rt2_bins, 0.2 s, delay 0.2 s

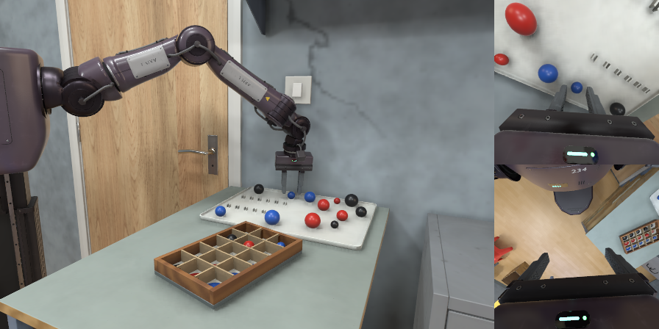R 307 17 470, 0 0 -100, 0 100 0, 110. L 139 805 35, -15 7 -99, -45 -89 1, 37. Base. Camera 1013 221 336, -88 43 -21, 44 90 1

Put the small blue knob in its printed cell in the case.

0 128 128 128 128 128 128 0 128 128 126 128 128 128 169 128 128 128
